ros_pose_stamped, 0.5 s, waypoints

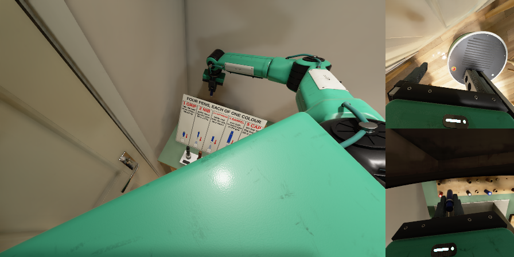R 652 -416 990, 6 -6 -100, -70 -72 0, 17. L 130 289 706, 0 0 -100, 0 -100 0, 110. Base. Head -26 60. Camera 113 -30 1673, 45 -22 -87, -43 -90 0
right_pose: {position: {x: 0.6524, y: -0.4165, z: 0.9901}, orientation: {x: 0.925, y: -0.377, z: 0.041, w: 0.015}}
right_gripper: {position: 0.0174}
left_pose: {position: {x: 0.1303, y: 0.2889, z: 0.7060}, orientation: {x: -1.000, y: 0.000, z: -0.001, w: 0.000}}
left_gripper: {position: 0.1100}
base: {forward: 0.0000, left: 0.0000, turn_left: 0.000}
head: {pan: -0.450, tilt: 1.050}

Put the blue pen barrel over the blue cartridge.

right_pose: {position: {x: 0.6033, y: -0.3899, z: 1.1214}, orientation: {x: 0.963, y: -0.266, z: 0.038, w: 0.010}}
right_gripper: {position: 0.0002}
left_pose: {position: {x: 0.1303, y: 0.2891, z: 0.7060}, orientation: {x: -1.000, y: 0.000, z: -0.001, w: 0.000}}
base: {forward: -0.0002, left: 0.0000, turn_left: 0.000}
